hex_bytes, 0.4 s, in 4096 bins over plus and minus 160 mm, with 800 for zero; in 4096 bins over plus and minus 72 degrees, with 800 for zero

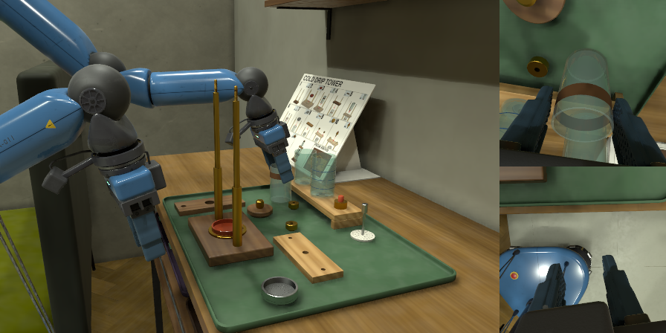R -148 284 561, 19 98 10, 48 0 -88, 40. L 74 302 962, 32 94 12, -33 0 94, 59. Base. Camera 378, 0 29 96, 100 0 0

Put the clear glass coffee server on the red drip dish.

8008008008008008009218068037FE8008008008E2800800800
